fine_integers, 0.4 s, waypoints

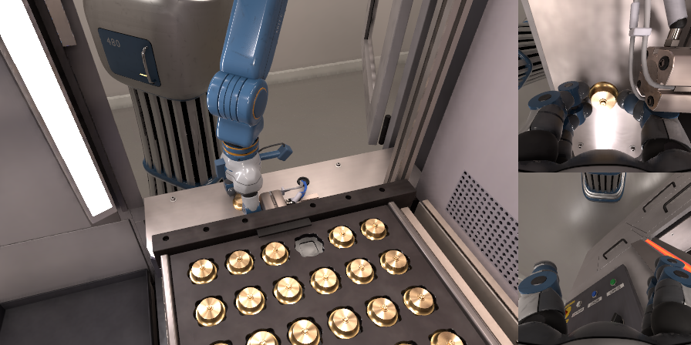R 445 32 404, 0 0 -100, 0 100 0, 115, tips 0 -72 116, 15 70 117, -15 70 117. L 396 479 93, -3 -3 -100, 65 76 -4, 31, tips 0 27 115, 15 -27 117, -15 -28 117. Camera 790 748 596, -63 -37 -68, -49 87 -2
44525,3243,40397,-15,31415,6,11460,0,-7162,11576,1531,7044,11744,-1531,7044,11744,39629,47917,9253,-10903,-29295,613,3128,0,2661,11480,1543,-2696,11706,-1540,-2759,11711

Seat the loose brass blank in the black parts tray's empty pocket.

44616,3314,40368,-13,31419,-3,11460,0,-7162,11576,1532,7043,11744,-1532,7043,11744,39781,47944,8943,-10925,-29285,691,2236,0,2215,11602,1543,-2080,11713,-1540,-2258,11715
